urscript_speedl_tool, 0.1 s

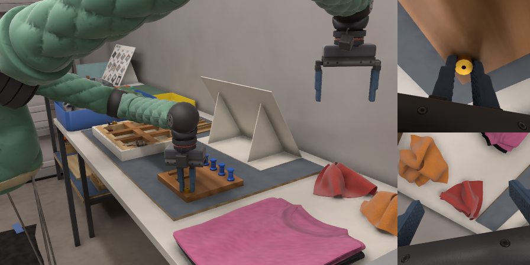R 340 208 901, 0 100 0, -98 0 19, 110. L -53 487 1019, 0 100 0, 97 0 -24, 20. Base. Camera 530, -1 30 95, 100 4 0

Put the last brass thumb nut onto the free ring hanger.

speedl(in_tool([0.000, 0.000, 0.000, 0.00, 0.00, 0.00]), a=5) # right
rq_move(0) # right
speedl(in_tool([0.008, -0.007, -0.046, 0.00, 0.00, 0.00]), a=5) # left
rq_move(255) # left
set_base([0.000, 0.000, 0.00])
